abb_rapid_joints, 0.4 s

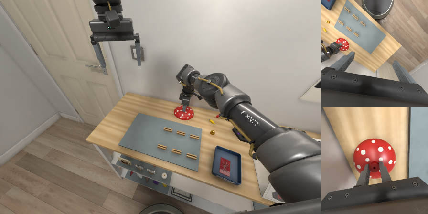R joints 87 2 -133 24 -66 37 57, 695 -252 45, 0 0 -100, -90 43 0, 28. L joints 138 -5 -125 63 -85 60 144, 549 71 452, 0 0 -100, 0 100 0, 110. Torso joints 730. Base. Camera 132 -11 629, 71 -9 -70, -13 -99 0
T_ROB_R: MoveAbsJ [86.8,2.2,-132.9,23.9,-65.8,37.0,56.8], vmax, fine, tool0;
T_ROB_R: g_MoveTo 27.6;
T_ROB_L: MoveAbsJ [138.5,-5.2,-125.4,62.6,-84.5,59.8,144.5], vmax, fine, tool0;
T_ROB_L: g_MoveTo 110.0;
Set_torso [729.9];
Set_base [0.0,0.0,0.0];

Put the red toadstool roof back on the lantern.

T_ROB_R: MoveAbsJ [88.2,3.3,-129.8,25.9,-68.1,34.5,55.8], vmax, fine, tool0;
T_ROB_R: g_MoveTo 0.0;
T_ROB_L: MoveAbsJ [138.5,-5.1,-125.2,62.8,-84.6,59.7,144.7], vmax, fine, tool0;
Set_base [0.1,0.0,0.0];
